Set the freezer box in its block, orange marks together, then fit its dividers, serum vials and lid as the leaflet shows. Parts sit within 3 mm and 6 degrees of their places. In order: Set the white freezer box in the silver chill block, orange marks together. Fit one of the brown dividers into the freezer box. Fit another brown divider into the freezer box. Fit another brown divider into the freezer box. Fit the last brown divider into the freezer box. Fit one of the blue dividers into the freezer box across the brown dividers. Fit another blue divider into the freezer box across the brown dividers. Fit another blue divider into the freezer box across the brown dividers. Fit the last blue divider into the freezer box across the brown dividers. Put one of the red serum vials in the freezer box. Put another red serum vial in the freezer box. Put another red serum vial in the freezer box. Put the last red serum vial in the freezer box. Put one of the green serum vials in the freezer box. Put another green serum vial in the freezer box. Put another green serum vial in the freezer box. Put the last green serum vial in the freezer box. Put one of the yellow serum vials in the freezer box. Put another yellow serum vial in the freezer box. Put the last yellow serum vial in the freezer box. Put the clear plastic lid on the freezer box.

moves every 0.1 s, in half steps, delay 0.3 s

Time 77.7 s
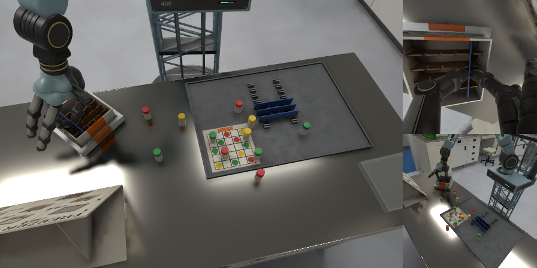C559 R403665356484597480441474423002t500484675i530606672m500509677r470597676e450504426

R500496500
R500474500m500504501
R506450501i500517487m500503502r500528481
R533432505502496498500t500501501i500518485m500502501
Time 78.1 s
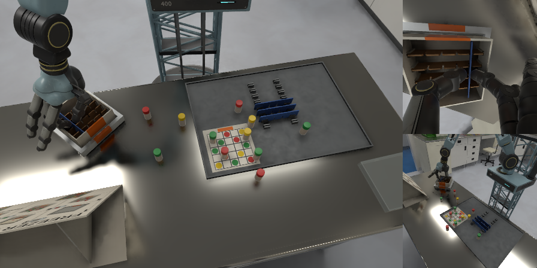C559 R403665356484597480441475423006t500482675i530606671m500512677r470597676e450504426

R564432506503490495500t500505498i500514489m500491497r500520486
R598456505507484495500t500500501i500507493m500498500r500507493
R622486505509480495500t500503500
R633504508511478494500t500506498i500502498m500493497r500499500
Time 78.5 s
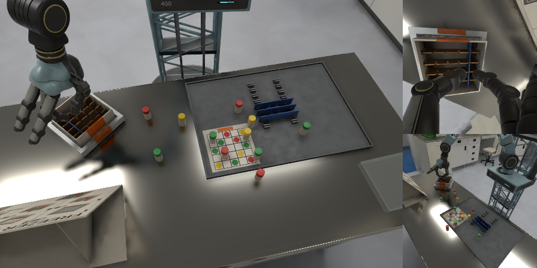C559 R408654356485597480442475422010t500481676i530619662m500515678r470621661e454499432

R635504509511478494500t500501500i500504496m500501500r500502499
R635502507509478495500t500500501i500503497m500502501
R634504505509476495500
R636506505511478494500i500503497
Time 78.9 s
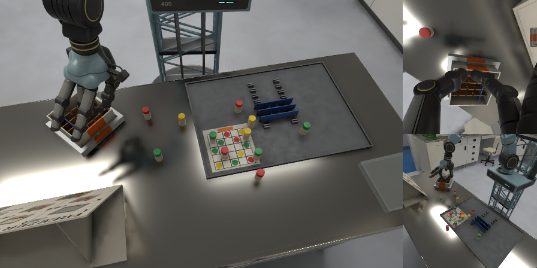C559 R433651358491598485454482413000t500486675i530620662m500509676r470623658e464494439

R640508503511478494500i500506494
R638510503511478494500
R632514504512478496500
R632514506510478496500
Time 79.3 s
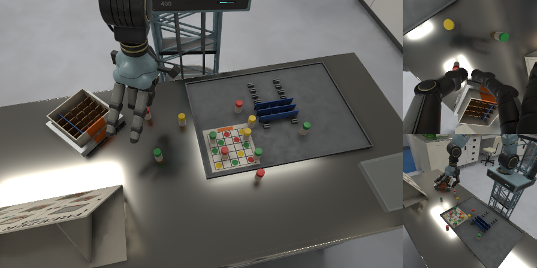C559 R463652360496599491469490406005t500484676i530618663m500513678r470625657e473493439

R639514507510478496500
R641510506510478496500e534516470
R638508503512478496500
R638504505512478498500
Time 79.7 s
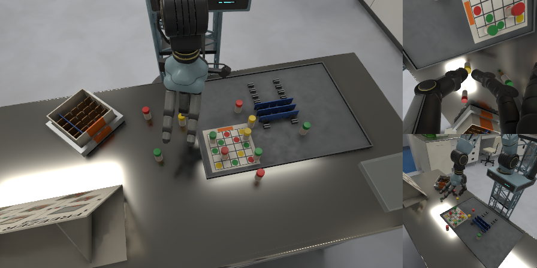C559 R492654361499600498485498401005t500484676i530619662m500513678r470624657e481494435

R641502506510478498500
R645504508510478498500i500503497
R639506509510478498500
R620510506510482498500i500506495
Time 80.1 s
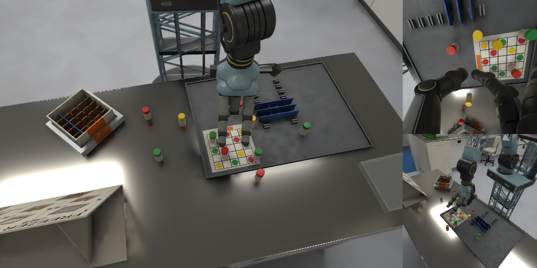C559 R522656363499600506501506400005t500484676i530619662m500513678r470624657e491498429

R598512503508486499500
R565518502504490499500
R539522502502494500500
R517520503
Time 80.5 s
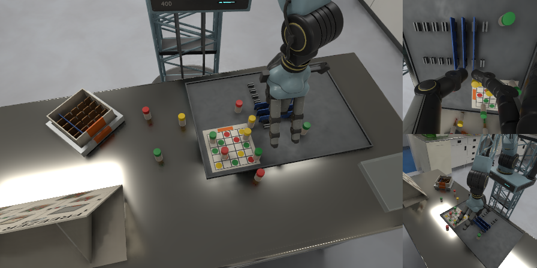C559 R550657365497599513516513402005t500484676i530620662m500513678r470624657e503504422

R504514501
R500508500
hold
R500500500500498500500
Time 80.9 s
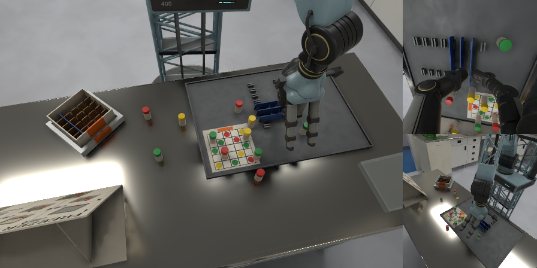C559 R557662366496599514520515403005t500484676i530624657m500513678r470624657e508509417

hold
R498502500
R498516502
R497530505
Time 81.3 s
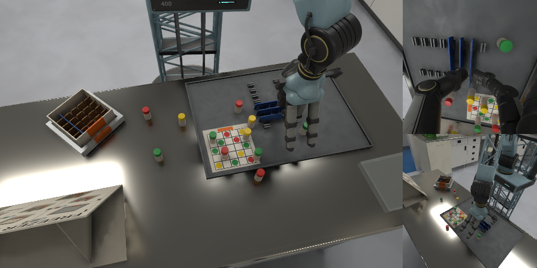C559 R558662366496599514520515403005t500484676i530624657m500513678r470624657e509509416

R496536503
R496532501
R498526500
R498518500
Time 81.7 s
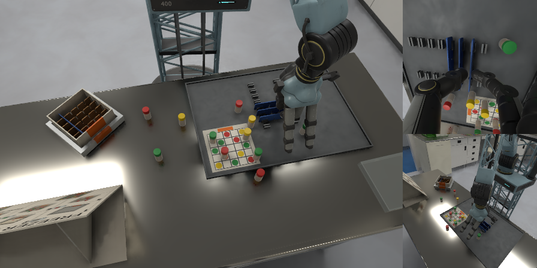C559 R557667366496599515520515403005t500484676i530624657m500513678r470624657e510511415

R498510500
Rt500499500m500498500
Rm500495500
hold
